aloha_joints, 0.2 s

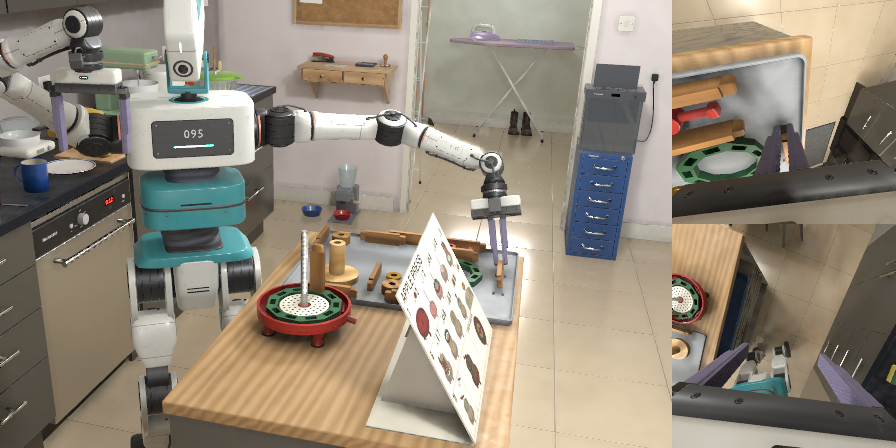R joints 144 45 -103 96 -48 111 -105, 360 -230 1260, 0 0 -100, -34 -94 0, 128. L joints 86 86 -108 41 -43 60 -91, 407 756 913, 52 -8 -85, 47 86 21, 11. Torso joints 386. Base. Camera 1996 -168 1679, -90 27 -35, 28 96 2
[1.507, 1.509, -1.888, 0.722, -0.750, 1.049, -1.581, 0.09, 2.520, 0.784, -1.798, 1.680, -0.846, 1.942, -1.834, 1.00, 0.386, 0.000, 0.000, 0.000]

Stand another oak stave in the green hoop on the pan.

[1.508, 1.510, -1.888, 0.723, -0.751, 1.048, -1.580, 0.00, 2.520, 0.784, -1.798, 1.680, -0.846, 1.942, -1.834, 1.00, 0.386, 0.000, 0.000, 0.000]
